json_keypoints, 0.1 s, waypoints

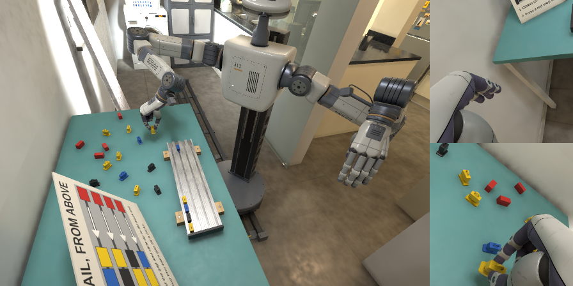R 475 -253 87, 1 0 -100, 73 -68 1, 1, tips 15 34 124, 16 56 126, 7 44 66, -10 40 58, -21 40 53. L 407 463 241, 0 0 -100, -100 0 0, 96, tips 15 12 123, 21 -106 124, 4 -106 125, -13 -107 122, -28 -104 102. Base. Camera 973 347 663, -66 -37 -66, -54 84 7
{"right": {"points": [473.9, -253.1, 207.2, 467.6, -246.1, 87.1, 482.7, -260.2, 87.3], "thumb": [14.9, 34.4, 124.0], "index": [16.0, 56.2, 125.5], "middle": [6.7, 43.8, 66.3], "ring": [-9.8, 40.4, 58.3], "little": [-21.3, 39.7, 53.2]}, "left": {"points": [407.0, 462.7, 360.6, 348.9, 462.9, 240.6, 464.9, 462.9, 240.6], "thumb": [15.0, 12.0, 123.1], "index": [21.1, -105.7, 124.2], "middle": [4.0, -106.2, 125.3], "ring": [-12.5, -106.9, 121.5], "little": [-28.1, -104.4, 102.2]}, "base": [0.0, 0.0, 0.000]}

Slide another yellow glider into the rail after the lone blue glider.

{"right": {"points": [425.9, -194.8, 195.8, 418.7, -187.5, 75.8, 432.7, -201.8, 75.8], "thumb": [16.0, 46.8, 120.1], "index": [18.0, 44.2, 121.3], "middle": [6.7, 43.8, 63.3], "ring": [-9.8, 41.1, 56.7], "little": [-21.3, 40.7, 51.2]}, "left": {"points": [407.6, 462.5, 360.2, 349.6, 462.6, 240.2, 465.6, 462.7, 240.2]}, "base": [-0.1, -0.2, 0.000]}
